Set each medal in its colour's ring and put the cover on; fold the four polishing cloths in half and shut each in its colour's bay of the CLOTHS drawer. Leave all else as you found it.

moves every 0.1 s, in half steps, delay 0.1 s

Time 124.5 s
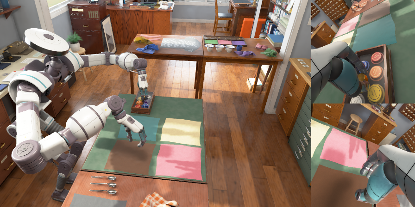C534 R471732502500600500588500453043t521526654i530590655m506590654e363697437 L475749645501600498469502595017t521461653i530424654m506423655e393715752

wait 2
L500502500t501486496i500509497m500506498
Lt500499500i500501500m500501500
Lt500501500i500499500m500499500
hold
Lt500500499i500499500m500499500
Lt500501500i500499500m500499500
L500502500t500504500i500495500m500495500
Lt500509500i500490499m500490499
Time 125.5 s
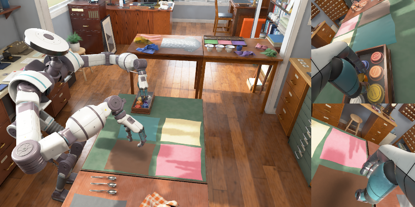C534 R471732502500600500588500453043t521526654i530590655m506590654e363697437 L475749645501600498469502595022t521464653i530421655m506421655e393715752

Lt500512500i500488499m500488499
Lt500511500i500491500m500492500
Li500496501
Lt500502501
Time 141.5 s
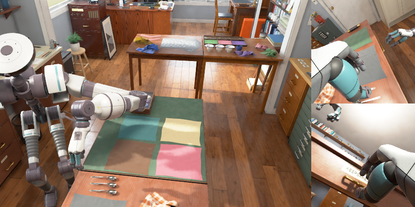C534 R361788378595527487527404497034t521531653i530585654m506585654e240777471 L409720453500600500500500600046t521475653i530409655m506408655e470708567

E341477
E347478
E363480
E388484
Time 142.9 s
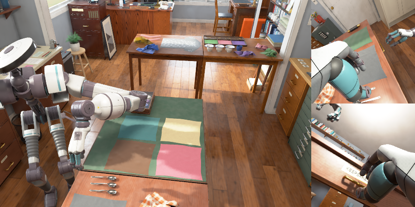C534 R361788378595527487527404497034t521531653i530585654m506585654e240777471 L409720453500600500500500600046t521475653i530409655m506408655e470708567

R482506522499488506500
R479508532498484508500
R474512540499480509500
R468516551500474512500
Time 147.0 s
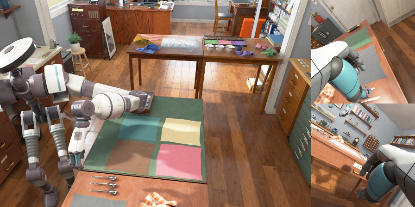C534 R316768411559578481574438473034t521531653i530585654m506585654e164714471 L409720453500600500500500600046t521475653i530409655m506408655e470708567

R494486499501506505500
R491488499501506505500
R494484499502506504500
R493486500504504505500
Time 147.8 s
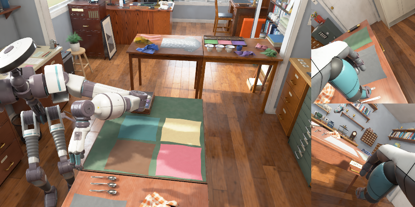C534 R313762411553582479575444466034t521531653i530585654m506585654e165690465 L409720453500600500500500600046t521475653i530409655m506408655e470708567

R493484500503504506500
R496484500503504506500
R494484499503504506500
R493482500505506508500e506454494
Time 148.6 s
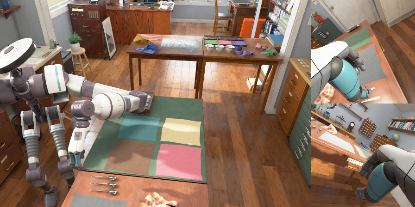C534 R309755411544588481576453456034t521531653i530585654m506585654e167670463 L409720453500600501500499600046t521475653i530409655m506408655e470708567

R488468500507508511500e502452508
R488468500507510511500e496466511
R488464500507510511500e495472513
R488464500509510512500e498472511
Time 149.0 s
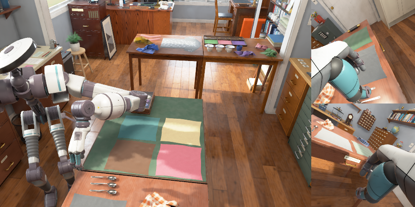C534 R306748411536592483576460449034t521531653i530585654m506585654e167660464 L409720453500600500500500600046t521475653i530409655m506408655e470708567

R488464500508510514500e496472511
R484454500511514516500e495478513
R477444500512516519500e494470518
R472438500514518520500e498472515
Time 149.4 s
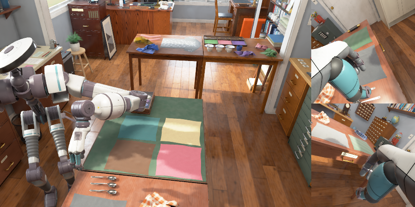C534 R303740411526596486575471441034t521531653i530585654m506585654e166656467 L409720453500600500500500600046t521475653i530409655m506408655e470708567

R473442498515518523500e498484508
R476446497514516520500e501492503
R478454498513514517500e502492501
R482460499510512515500e504492498
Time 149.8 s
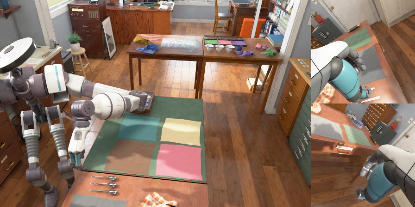C534 R296728411511599494570488430034t521531653i530585654m506585654e165652470 L409720453500600500500500600046t521475653i530409655m506408655e470708567

R487468499508510514500e508500491
R491476499506508510500e505504491
R494486499503506506500e504508493
R497492498502504504500
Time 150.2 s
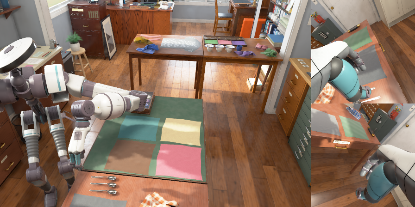C534 R293721412502600499565499424034t521531653i530585654m506585654e166652469 L409720453500600500500500600046t521475653i530409655m506408655e470708567

R498496499
hold
hold
hold
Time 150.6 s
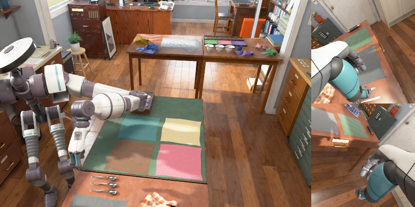C534 R292720412500600501564500423034t521531653i530585654m506585654e166653468 L409720453500600500500500600046t521475653i530409655m506408655e470708567

E505499
E521499
E546499
E575499
E604499
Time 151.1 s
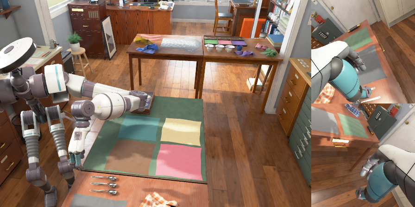C534 R292720411500600501564500423034t521531653i530585654m506585654e166653468 L409720453500600500500500600046t521475653i530409655m506408655e470708567

E630498
E650498
E665497
E673497
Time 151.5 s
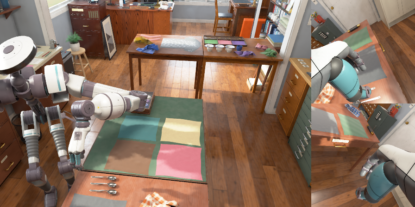C534 R292720411500600501564500423034t521531653i530585654m506585654e166653468 L409720453500600500500500600046t521475653i530409655m506408655e470708567

E675497
E670498
E658498
E639498
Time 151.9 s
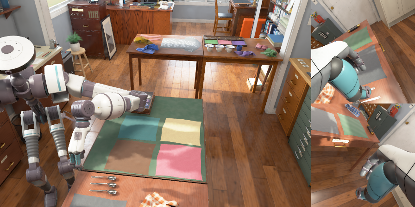C534 R292720411500600501564500423034t521531653i530585654m506585654e166653468 L409720453500600500500500600046t521475653i530409655m506408655e470708567

E616498
E588499
E557499
hold
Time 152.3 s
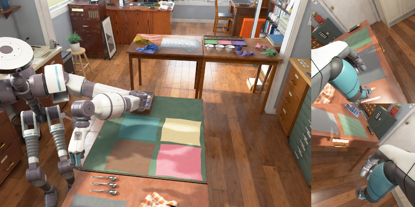C534 R292720411500600501564500423034t521531653i530585654m506585654e166653468 L409720453500600500500500600046t521475653i530409655m506408655e470708567

hold
hold
hold
hold
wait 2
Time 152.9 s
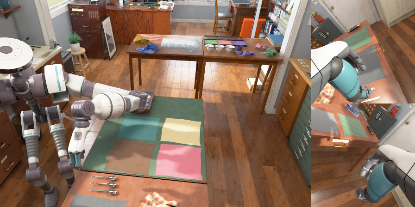C534 R292720411500600501564500423034t521531653i530585654m506585654e166653468 L409720453500600500500500600046t521475653i530409655m506408655e470708567

B500500502
B500501505
B500501509
B499501514
B499501519
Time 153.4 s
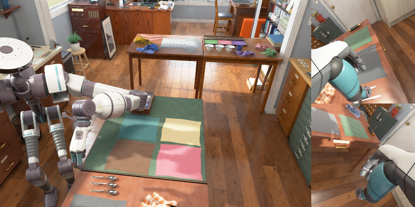C534 R295720411500600501565500424034t521531653i530585654m506585654e168653467 L411720455500600500499500600046t521475653i530409655m506408655e471708569

B499501524
B499502528
B498502533
B498502537
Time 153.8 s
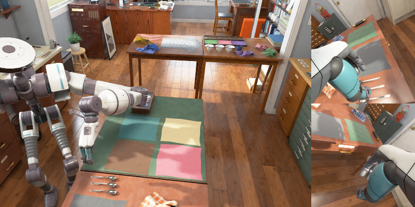C534 R306720412500600501570500429034t521531653i530585654m506585654e177653459 L420720463500600500492500600046t521475653i530409655m506408655e472708582

B498503541
B498503545
B497503550
B497503554
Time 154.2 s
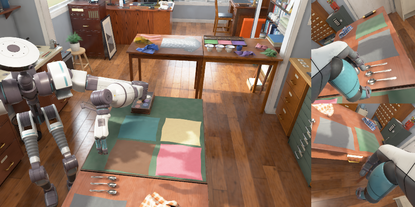C534 R327720416500600501578500437034t521531653i530585654m506585654e193652447 L434720480500600500480500598046t521475653i530409655m506408655e471708603

B497504558
B497504561
B497504564
B497504567
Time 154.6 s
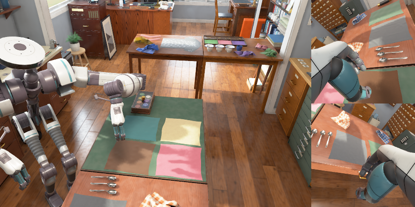C534 R356720425500600501587501451034t521531653i530585654m506585654e218652433 L450720506500600500464500593046t521475653i530409655m506408655e467708634

B497504571
B496505574
B496505577
B496505579
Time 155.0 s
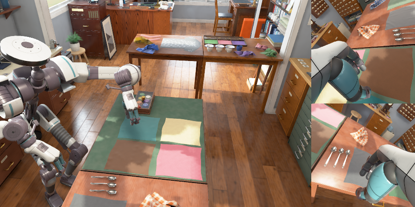C534 R388720442499600501595501470034t521531653i530585654m506585654e251652423 L464720541500600500446500584046t521475653i530409655m506408655e454708670

B496505581
B496505583
B496505585
B495505587
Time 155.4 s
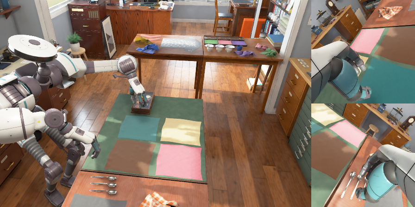C534 R420720470499600500600501493034t521531653i530585654m506585654e292652419 L471720583500600500428500569046t521475653i530409655m506408655e431708707

B495506588
B495506589
B496505589
B496505590
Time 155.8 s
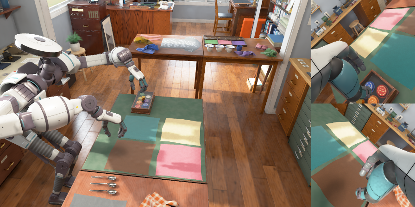C534 R446720508499600500598501519034t521531653i530585654m506585654e335652426 L466720631500600500413500548046t521475653i530409655m506408655e396708740

B495505590
B495506590
B495506590
B496506590
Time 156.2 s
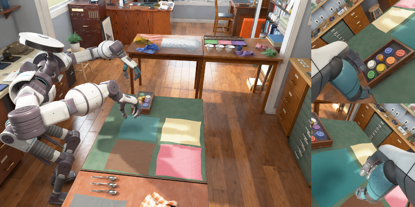C534 R462720552499600500590501544034t521531653i530585654m506585654e376652444 L449720676500600500403500524046t521475653i530409655m506408655e353708763

B496505589
B495505588
B495505587
B496505585
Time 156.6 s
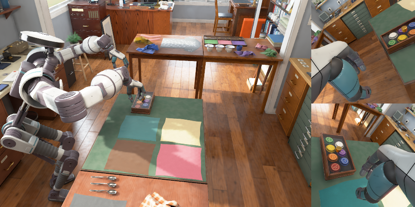C534 R466720599499600500576501566034t521531653i530585654m506585654e411652472 L422720715500600500400500498046t521475653i530409655m506408655e306708774

B496505584
B496505582
B496505579
B496505576
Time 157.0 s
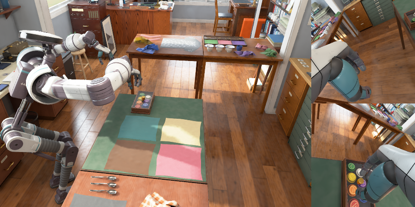C534 R458720642499600499557501582034t521531653i530585654m506585654e436652506 L387720744500600500404500474046t521475653i530409655m506408655e261708773

B496505574
B496505572
B497504569
B497504565
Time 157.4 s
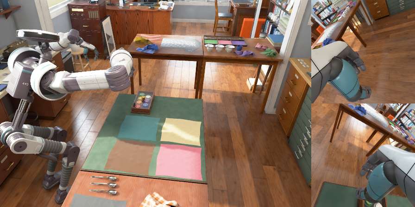C534 R442720678500600499538501592034t521531653i530585654m506585654e451652540 L351720762500600500412500453046t521475653i530409655m506408655e221708763

B497504562
B497504558
B497503555
B497503550
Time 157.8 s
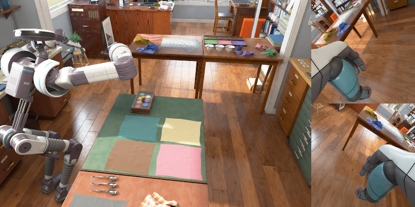C534 R423720705500600499520501598034t521531653i530585654m506585654e457652571 L318720771500600500422500438046t521475653i530409655m506408655e191708748

B498503546
B498503542
B498502539
B499502534
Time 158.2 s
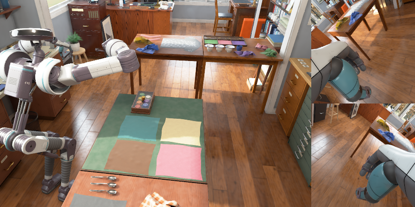C534 R406720723500600499507501600034t521531653i530585654m506585654e458652595 L293720773500600500431500428046t521475653i530409655m506408655e170708733

B499502529
B499502524
B499501520
B499501515
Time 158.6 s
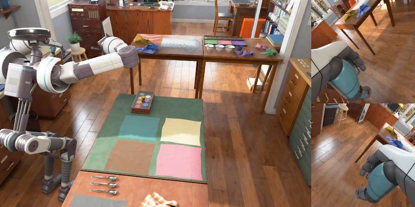C534 R394720733500600499498501600034t521531653i530585654m506585654e457652610 L277720773500600500438500422046t521475653i530409655m506408655e158708723

B499501510
B500500505
hold
hold
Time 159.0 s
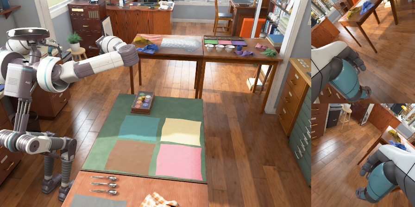C534 R389720736500600499495501600034t521531653i530585654m506585654e456652615 L271720773500600500440500420046t521475653i530409655m506408655e153708718

hold
hold
hold
E494501
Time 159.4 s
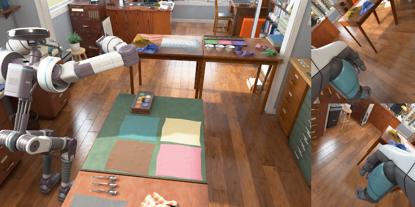C534 R390720736500600500495500600034t521531653i530585654m506585654e456653615 L271720773500600500440500420046t521475653i530409655m506408655e154708718

E478502
E454503
E424505
E396507
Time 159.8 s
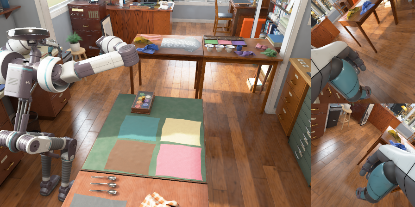C534 R389720736500600500495500600034t521531653i530585654m506585654e456653615 L271720773500600500440500420046t521475653i530409655m506408655e154708718

E370509
E350510
E335511
E327511
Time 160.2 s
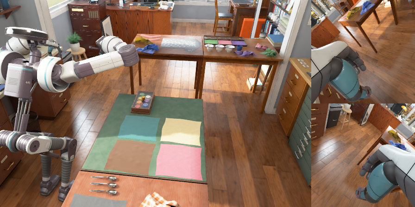C534 R389720736500600500495500600034t521531653i530585654m506585654e456653615 L271720773500600500440500420046t521475653i530409655m506408655e154708718

E325511
E331511
E342511
E361510
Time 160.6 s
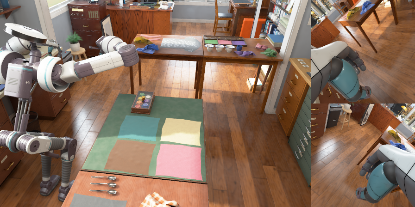C534 R389720736500600500495500600034t521531653i530585654m506585654e456653615 L271720773500600500440500420046t521475653i530409655m506408655e154708718

E384508
E412506
E443504
hold
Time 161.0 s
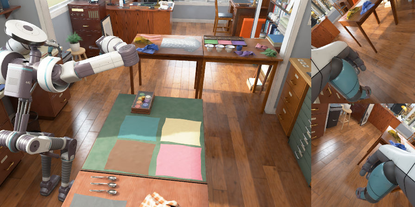C534 R389720736500600500495500600034t521531653i530585654m506585654e456653615 L271720773500600500440500420046t521475653i530409655m506408655e154708718

hold
hold
hold
hold
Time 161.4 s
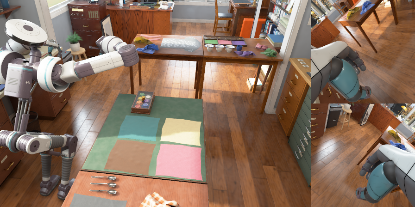C534 R389720736500600500495500600034t521531653i530585654m506585654e456653615 L271720773500600500440500420046t521475653i530409655m506408655e154708718

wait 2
B502500500
B508501500
B515503500
B524504501
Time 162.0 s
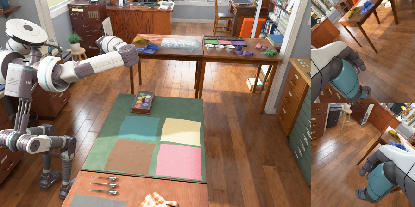C534 R390719738500600500495500600034t521531653i530585654m506585654e456653617 L271719774500600500440500420046t521475653i530409655m506408655e154708719

B531505501
B539506502
B545508502
B551509502
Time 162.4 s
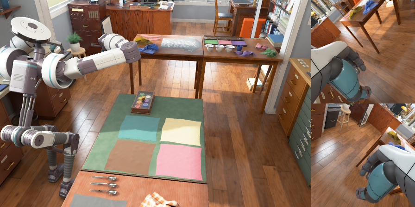C534 R391719752500600500494500600034t521531653i530585654m506585654e458653629 L272719788500600500441500420046t521475653i530409655m506408655e155708731

B556510501
B561510502
B565511502
B569511503
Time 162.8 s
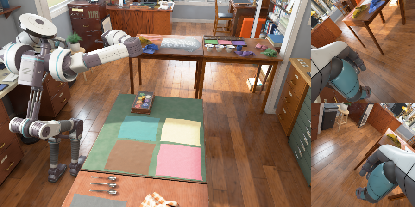C534 R393719777500600500494500600034t521531653i530585654m506585654e461653654 L274720813500600500441500419046t521475653i530409655m506408655e157708754

B571512502
B572512503
B573512503
B573512503
